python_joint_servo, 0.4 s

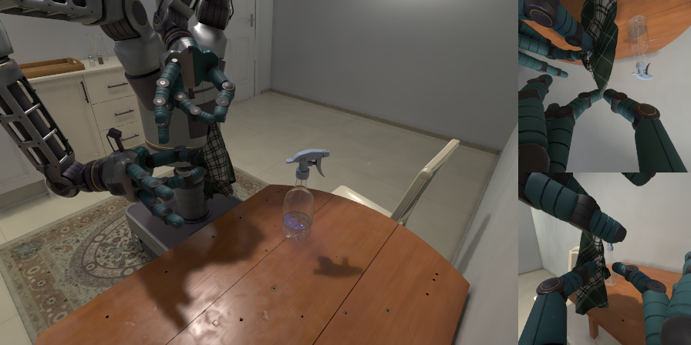R joints 58 56 0 113 -99 -88 86, 586 -351 976, 76 63 16, 64 -77 -1, 32, tips 0 -31 232, 37 164 206, 0 29 234, -37 164 206. L joints -36 48 19 130 -132 65 49, 590 -293 1099, 83 -29 -47, 36 93 6, 0, tips 0 12 233, 37 -124 233, 0 -15 237, -37 -124 233. Torso joints 120. Camera 1115 -720 1354, -56 64 -53, 74 67 2
right.servo_j([1.018, 0.978, 0.003, 1.969, -1.733, -1.528, 1.503])
right.gripper.move(0.032)
right.move_thumb(0.000, -0.031, 0.232)
right.move_index(0.037, 0.164, 0.206)
right.move_middle(0.000, 0.029, 0.234)
right.move_ring(-0.037, 0.164, 0.206)
left.servo_j([-0.630, 0.837, 0.335, 2.265, -2.302, 1.127, 0.851])
left.gripper.move(0.000)
left.move_thumb(0.000, 0.012, 0.233)
left.move_index(0.037, -0.124, 0.233)
left.move_middle(0.000, -0.015, 0.237)
left.move_ring(-0.037, -0.124, 0.233)
torso.move(0.120)

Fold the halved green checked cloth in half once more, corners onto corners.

right.servo_j([1.024, 0.978, 0.002, 1.975, -1.731, -1.530, 1.496])
right.gripper.move(0.026)
right.move_thumb(0.000, -0.026, 0.232)
right.move_index(0.037, 0.165, 0.207)
right.move_middle(0.000, 0.025, 0.234)
left.move_thumb(0.000, 0.004, 0.230)
left.move_index(0.037, -0.123, 0.232)
left.move_middle(0.000, 0.000, 0.231)
left.move_ring(-0.037, -0.123, 0.233)
